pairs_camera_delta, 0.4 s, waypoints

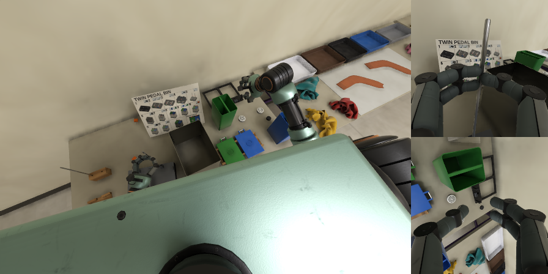R 189 -224 664, -15 -16 98, -22 -96 -19, 32, tips 0 -25 146, 12 24 147, -12 24 146. L -268 88 642, 13 -88 46, 99 9 -10, 0, tips 0 10 129, 12 -6 130, -12 -7 131. Base. Camera 919, 0 -42 -91

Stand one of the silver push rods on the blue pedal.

R: position x=+0 y=+2 z=+4 grip=+1 thumb thumb_x=+0 thumb_y=-1 thumb_z=+0 index index_x=+0 index_y=+0 index_z=+0 middle middle_x=+0 middle_y=+0 middle_z=+0 | L: position x=-1 y=+2 z=+3 thumb thumb_x=+0 thumb_y=-3 thumb_z=-2 index index_x=+0 index_y=+4 index_z=-3 middle middle_x=+0 middle_y=+2 middle_z=-1 | base forward=+0 left=+0 turn_left=+0.0
